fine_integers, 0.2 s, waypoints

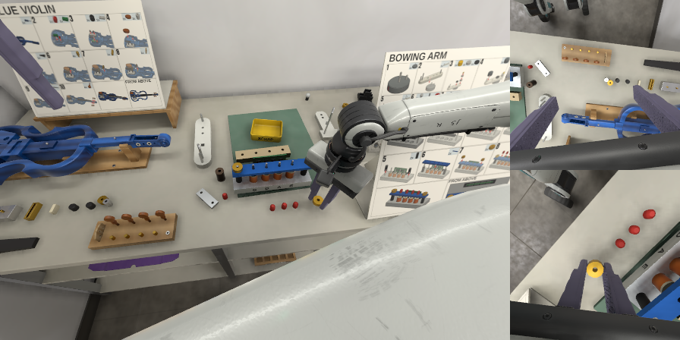R 311 -283 36, 0 0 -100, 94 34 0, 27. L 483 219 346, 0 0 -100, 0 100 0, 128. Base. Head -22 53. Camera 139 -28 509, 56 -22 -80, -37 -93 0
31111,-28329,3610,-18031,-25712,-75,2689,48276,21888,34603,14,-31413,6,12800,0,0,0,-3822,9251

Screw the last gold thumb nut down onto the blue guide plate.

31980,-28356,7933,-18033,-25716,-69,2208,48268,21896,34610,15,-31415,6,12800,-7,-4,-2,-3821,9250
